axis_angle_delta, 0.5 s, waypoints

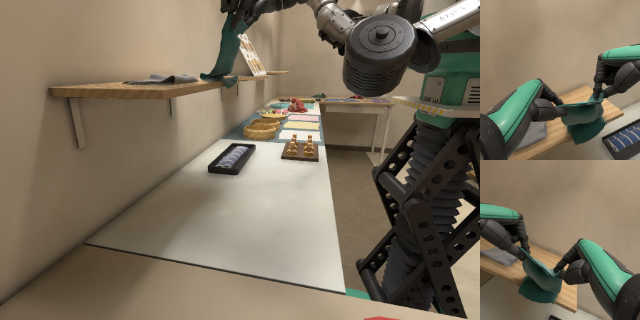R 533 -150 524, 43 35 -83, 90 -9 43, 0, tips 4 41 123, 18 44 123, 6 45 63, -10 43 56, -22 42 51. L 546 -59 525, 31 -45 -83, -89 16 -42, 0, tips 16 -40 126, 18 -54 126, 6 -45 62, -10 -43 56, -22 -41 51. Base. Camera 426 741 406, 12 -94 -33, -99 -12 0

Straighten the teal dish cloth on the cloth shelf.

right position: 2.7 -0.3 4.5; rotation: 0.32 0.95 0.06 1.2; thumb: 1.2 1.6 -0.4; index: 0.2 -0.8 -0.4; middle: 0.0 0.0 0.0; ring: 0.0 0.0 0.0; little: 0.0 0.0 0.0
left position: 2.8 -0.2 4.6; rotation: 0.17 0.84 0.51 0.8; thumb: 0.1 -1.7 -0.5; index: 0.1 1.5 -0.5; middle: 0.0 0.1 0.1; ring: -0.1 0.0 0.1; little: 0.1 0.0 0.1
base: 0.0 0.0 0.0
